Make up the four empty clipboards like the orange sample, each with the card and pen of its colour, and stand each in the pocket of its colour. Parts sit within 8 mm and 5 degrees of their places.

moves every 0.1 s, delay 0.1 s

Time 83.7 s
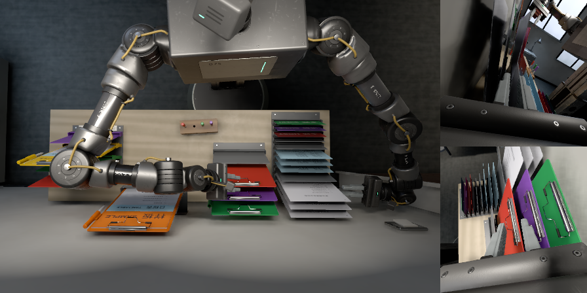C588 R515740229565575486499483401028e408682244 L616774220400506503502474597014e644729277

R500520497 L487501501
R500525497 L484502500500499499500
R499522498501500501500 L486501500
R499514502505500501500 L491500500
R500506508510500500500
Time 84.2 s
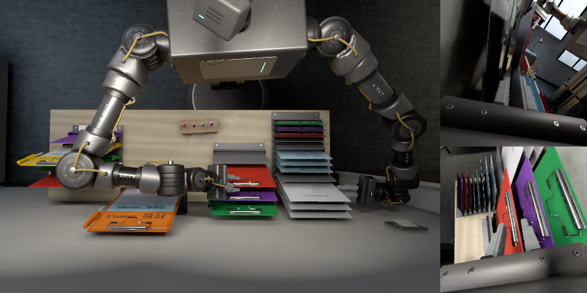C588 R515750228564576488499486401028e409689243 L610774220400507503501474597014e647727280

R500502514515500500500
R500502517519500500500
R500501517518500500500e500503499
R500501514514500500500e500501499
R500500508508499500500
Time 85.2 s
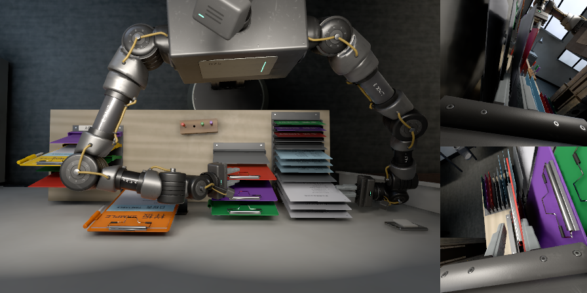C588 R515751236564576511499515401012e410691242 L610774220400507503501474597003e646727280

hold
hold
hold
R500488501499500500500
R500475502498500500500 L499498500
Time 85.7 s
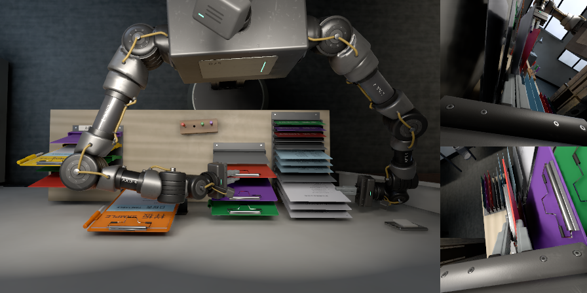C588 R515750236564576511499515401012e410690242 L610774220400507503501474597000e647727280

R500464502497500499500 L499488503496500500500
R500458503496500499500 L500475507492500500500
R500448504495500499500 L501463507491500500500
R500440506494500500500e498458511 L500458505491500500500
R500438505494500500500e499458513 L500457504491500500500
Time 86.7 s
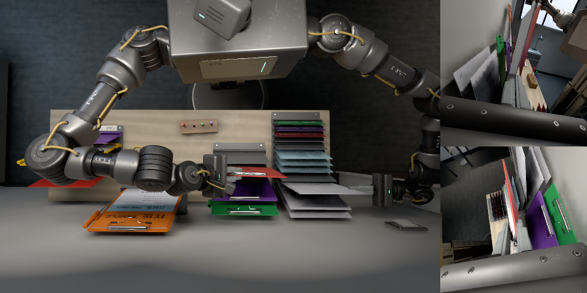C588 R513707240565576501493507400012e406662252 L610740224400507501501501600000e662707296

R479519505516517495500 L499458498502500500500
R476525505520520494500 L499463499508500500500
R475526505523520492500 L499471504517500501500
R476523505523518490500 L500477509524499501500
R478519504523516489500 L500478515532498501500
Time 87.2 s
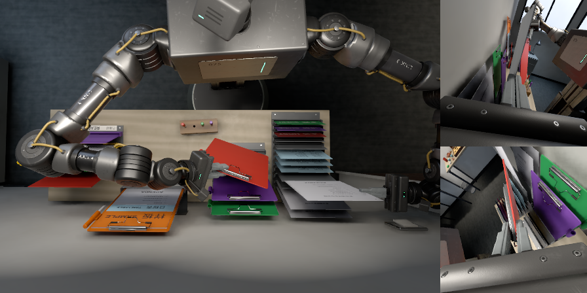C588 R501719243576564503465546418012e389680256 L610722226400507501500476597000e664701299

R479515503524515487500 L500476517538498501500
R480511502524513485500e465538527 L496475518541499501500
R480508501523511483500e466535530 L491475516542499500500
R481505499522510481500e471533531 L481475514541501498500
R481504499522509480500e475530531 L473475512542503497500
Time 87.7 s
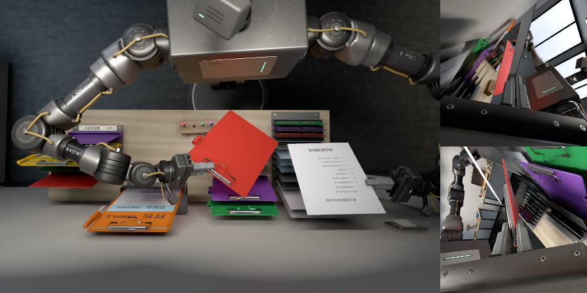C588 R491724244593537507471583453012e372698270 L604709234400507505497418557000e666700305

R482501498522509480500e479529531 L460474509542505495500
R483500498522508480500e483528529 L451475507542507494500
R484499498522507479500e487524526 L443475505542509493500e482512462
R483499499522507479500 L439476504542509492500e476516455
R483499501522506479500 L438476503541510492500
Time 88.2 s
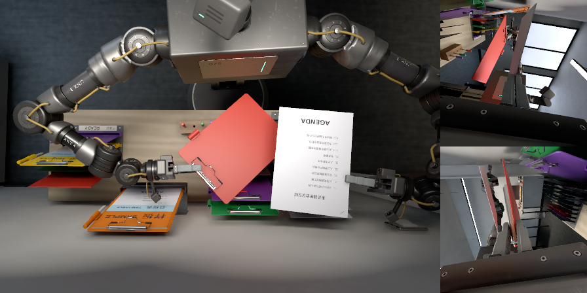C588 R482724243600500501501600492012e364711284 L578697237403509524488401488000e659705290

R484498504523504480500 L438474504541510493500
R485499508523500480500 L439476506540509493500
R486499512524497480500 L439478507539509493500
R487501517524494481500 L438483511535508494500
R489502522522490482500 L438488517530507494500
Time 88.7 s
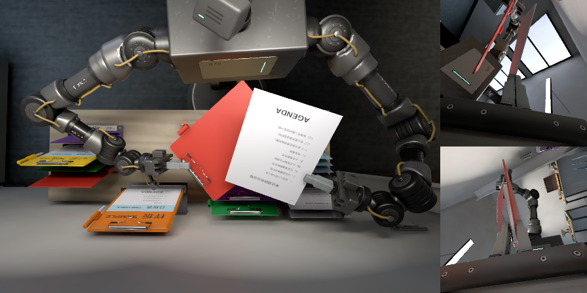C588 R475724249594467497532589533012e362721292 L546686241409499542471430435000e639717268

R492503528520485483500 L439496524524505495500
R494504533519481484500 L441502530519503496500
R496505533517480486500 L445509534513501497500
R498505532516481487500 L448514537508501498500
R499504525512485490500 L450516537505500499500
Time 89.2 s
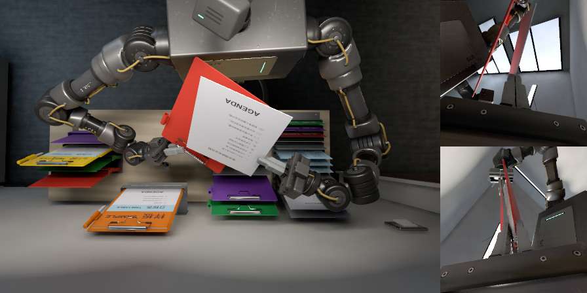C588 R472726264581442511536563569012e366733294 L518689257411494545463451421000e618735260

R499503518509490492500 L454516535503500499500
R499501509504494496500 L463514529502500499500
L474511521502500499500
R501499500500500500500 L487511513
L498511507
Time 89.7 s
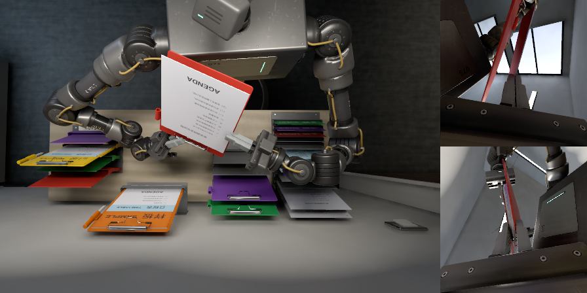C588 R471727267577438514534558574012e368737295 L503695268411493544463455419000e606744259

R502499500501500499500 L503511505
R501499500 L503509504
L501507503
hold
hold
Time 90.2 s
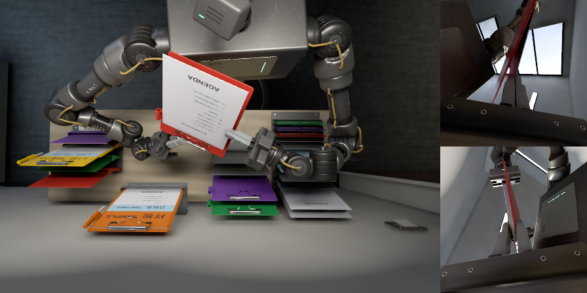C588 R472727267577437514534558574012e368738295 L504699270411493544463455419000e608747262

hold
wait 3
R501499501
R501499502e500498497
hold
hold
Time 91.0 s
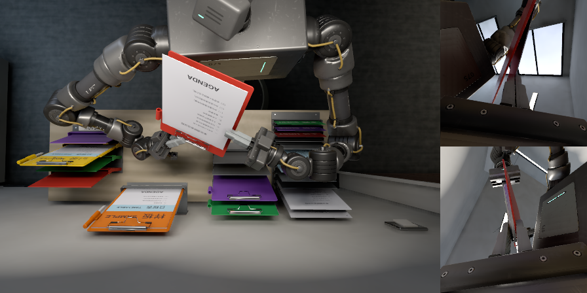C588 R472727268577437514534558574012e368737294 L504699270411494544463455419000e608747261

hold
L500499500500500500510
L500499501500500500508
hold
hold
hold
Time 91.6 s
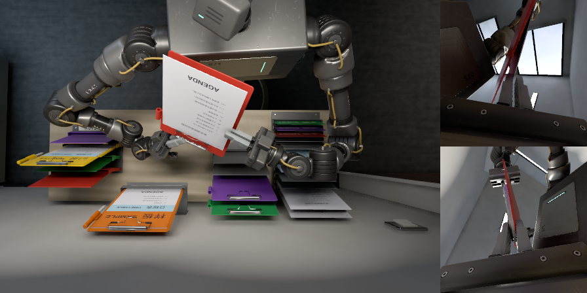C588 R472727268577437514534558574012e368737294 L504699270411494544463455419006e608747261

hold
L505498498
L514494495
L522491491498499502500
L527491489495499506500
L533491486491499512500
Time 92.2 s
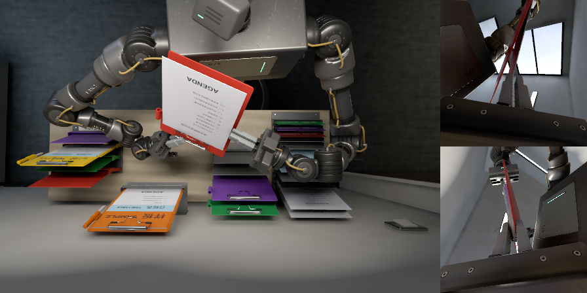C588 R472727268577437514534558574012e368737294 L512696267410492544465451420006e613745263

L540491483486499519500
L547495482482498522500
L552502481478497522500
L554513484476496519508
L554525487474494515500
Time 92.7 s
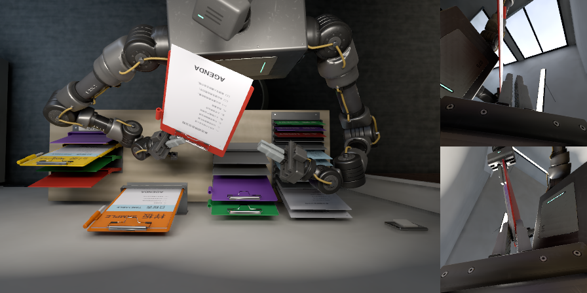C588 R472727268577437514534558574012e368737294 L532695259414477545487423437006e628748274

L552535491473493510500
L549541493472492507500
L547545495473491505500
L545548496473491503500
L544548497474490502500
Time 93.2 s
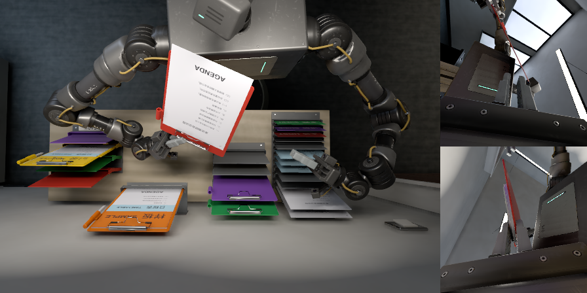C588 R472727268577437514534558574012e368737294 L560716254410486542507402483014e650736290

L544547497474490502500
L544548497474490502500
L543547496473491502500
L543547496473490502500
L543547496474490502500
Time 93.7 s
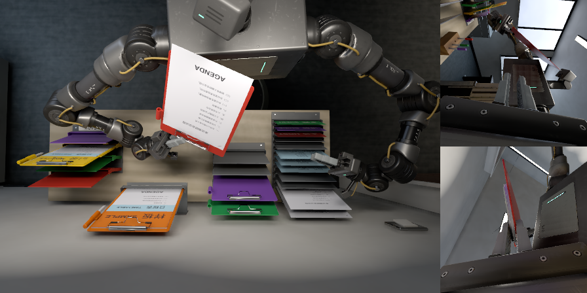C588 R472727268577437514534558574012e368737294 L583740252404498528511405529014e661721299

L543547497474490502500
L544548497473491502500
L543549497473491502500
L542550496473491502500
L539552498473492502500
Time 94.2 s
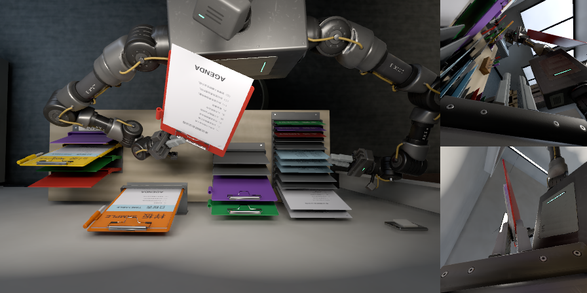C588 R472727268577437514534558574012e368737294 L602762250401502513507425566014e662717300

R500499500501500499500 L536554500472493501500
L528557502473495500500
L517556505475497499500
L507549506479500498500
R500500500 L502539506484501498500
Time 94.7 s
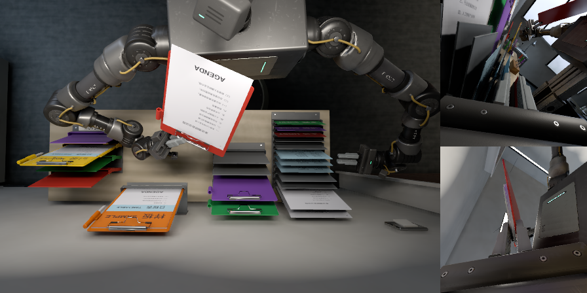C588 R472727268577437513534557574012e368737294 L617789251400504503501462592014e656730297

L500525504489501498500
L499512502
hold
hold
hold
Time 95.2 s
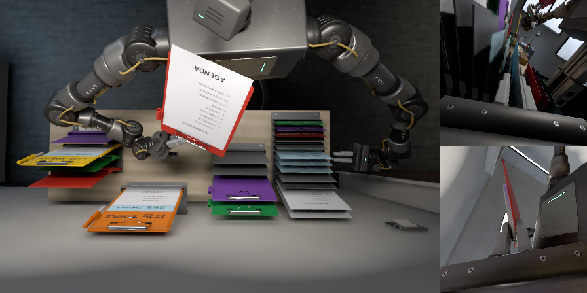C588 R472727268577437513534557574012e368737294 L618798252400507503501474597014e654734296

L492500500
L485500500
L481500501
L483501501500500500486
L489501501
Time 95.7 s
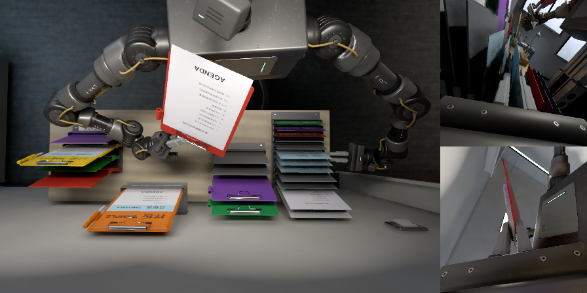C588 R472727268577437513534557574012e368737294 L610798252400507503501474597014e655734297

hold
hold
L500498499
L500487497
L500474494
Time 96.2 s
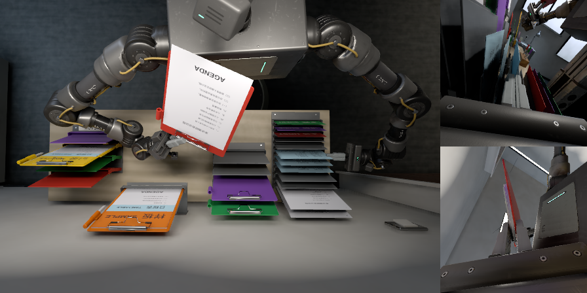C588 R472727268577437513534557574012e368737294 L610795251400507503501474596000e656733298

L501461492499499500500
L500452491498500501500
L499446491498500501500
L497444490
L492449491505500501500
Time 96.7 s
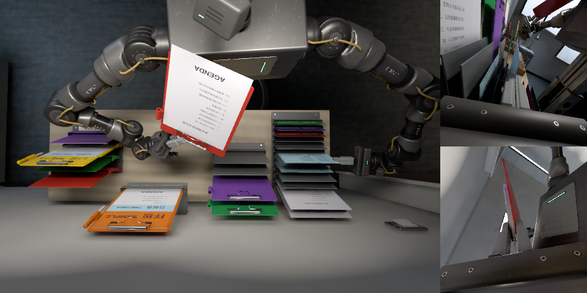C588 R472727268577437513534557574012e368737294 L609773247400506502501476597000e663719304

L484458492512501502500
L474465493522501503500e500504502
L467470492530501503500e497513501
L459470492537501504500
L454467491541501505500
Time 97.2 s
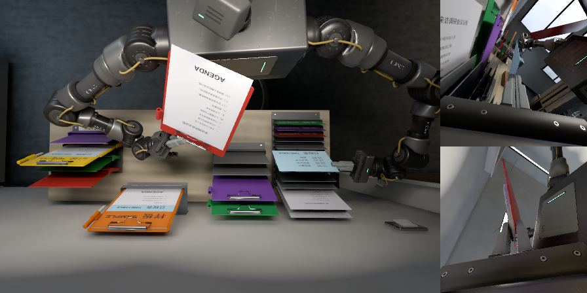C588 R472727268577437513534557575012e368737294 L593753243400500506504433574000e663721306

L452465491543501505500
L452464491543501505500
L451464490544501505500
L452464490545501505500
L452464490544501505500
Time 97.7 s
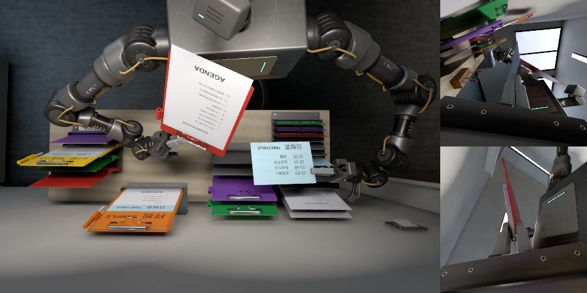C588 R472727268577437513534557574012e368737294 L571737239401490504511402515000e657737304

L452464490544501505500
L451464490544501505500
L450464491544501505500
L447466496543503503500
L444468502542507501500
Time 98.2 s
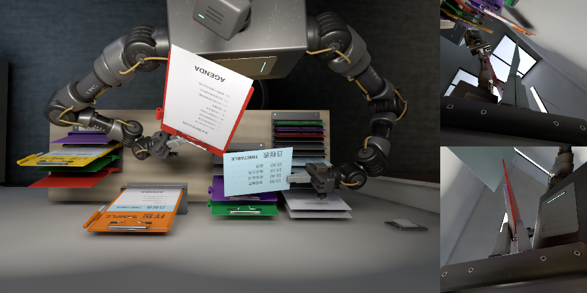C588 R472727268577437513534557574012e368737294 L543718235401483496516423438000e644750294

L442474511536511498500
L441479520531516495500
L443486530524520493500
L444490536519523493500
L448493538516523493500
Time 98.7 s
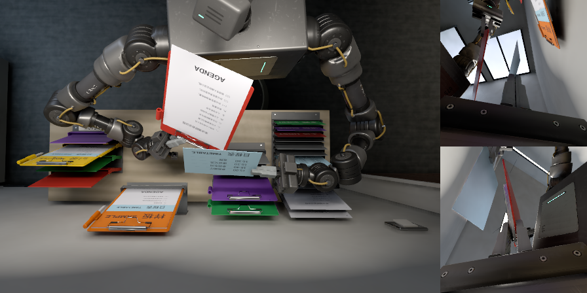C588 R472727268577437513534557574012e368737294 L517710246402490518488457410000e625749273

L453495536513522493500
L462496530510519494500
L474498522507514496500
L487503514
L498508508501502499500
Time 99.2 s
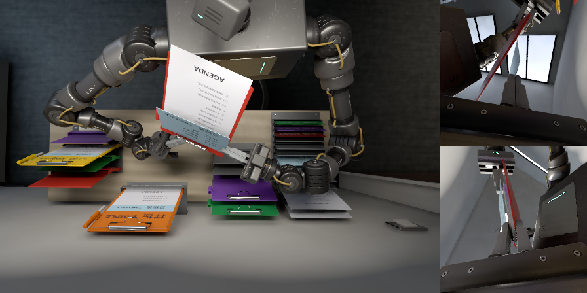C588 R472727268577437513534557575012e368737294 L500709259410493543460474412000e608747262

L503510505
L503509504
L501506502
hold
hold
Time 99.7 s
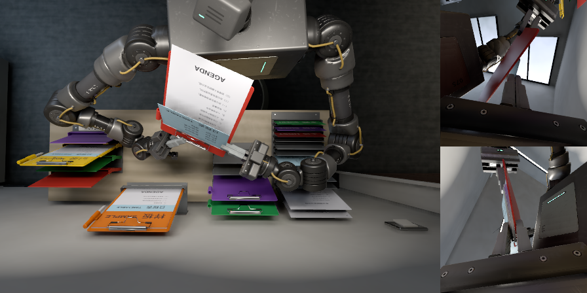C588 R472727268577437513534557574012e368737294 L501712261410494543460474412000e609749263

hold
hold
hold
L500500501500500500510
L500500501500500500508
hold
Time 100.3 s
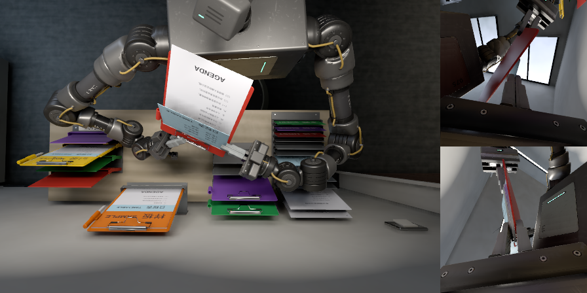C588 R472727268577437513534557574012e368737294 L501712261410494543460474412000e609749263

hold
L502499499
L509496496
L518492492499500501500
L526491490497499505500
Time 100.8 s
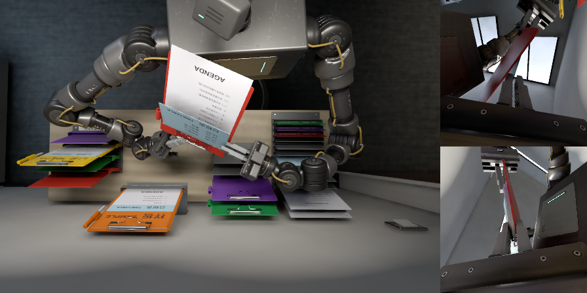C588 R472727268577437513534557574012e368737294 L504711260410494543460474412006e612747264

L531491488493498510500
L538492484488497516500
L545491481483496521500
L551498484479495522500
L554507488475493521508
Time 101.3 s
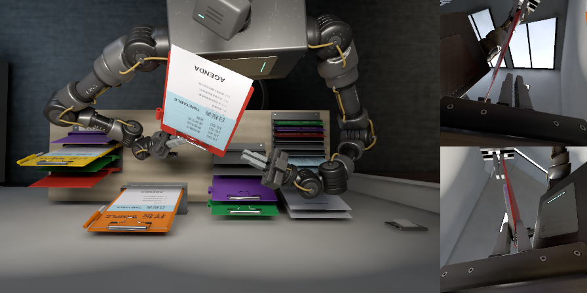C588 R472727268577437513534557574012e368737294 L522707252411480541474449418006e624749272

L555520495472492516500
L554530502470492512500
L552538508470491509500
L549542511470491506500
L547545514471490504500
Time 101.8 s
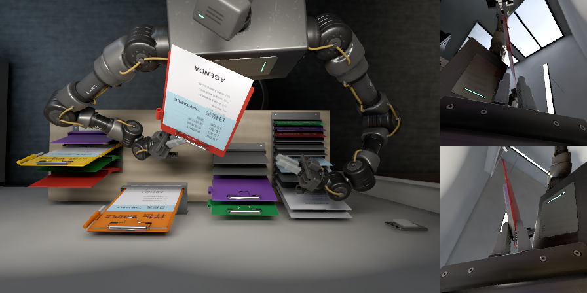C588 R472727268577437513534557574012e368737294 L551723252410480539501410456014e645742289

L546546514471490503500
L544546514471490503500
L545545514470490503500
L545545514471490503500
L545546513471490502500
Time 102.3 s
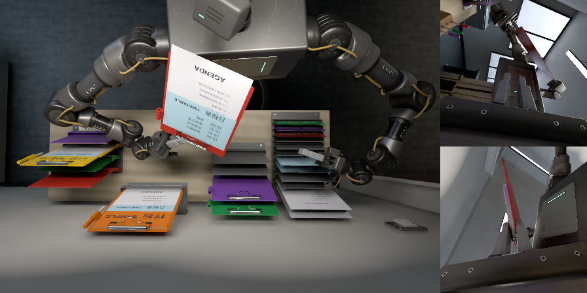C588 R472727268577437513534557574012e368737294 L574746259404491528511401506014e661729305

L545545513471490502500
L546546514470490503500
L545545514471490503500
L544546513471490503500
L544547513470490502500
